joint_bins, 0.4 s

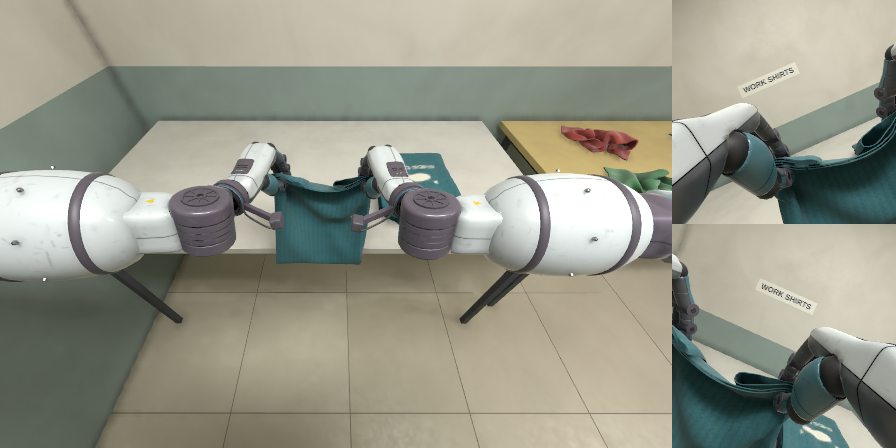R joints 98 53 -95 136 -4 -75 101, 666 -71 1063, 60 20 -78, 79 0 61, 0, tips 22 46 152, 30 67 154, 6 66 153. L joints 105 61 -103 137 -5 -66 105, 669 127 1069, 60 -21 -77, -79 0 -62, 0, tips 22 -48 152, 30 -68 154, 6 -68 153. Torso joints 487. Base. Head 0 49. Camera 196 0 1447, 65 0 -76, 0 -100 0

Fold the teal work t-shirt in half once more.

128 127 128 124 129 131 128 0 128 128 128 128 128 128 128 128 128 128 127 128 124 129 131 128 0 128 128 128 128 128 128 128 128 128 128 126 128 128 128 128
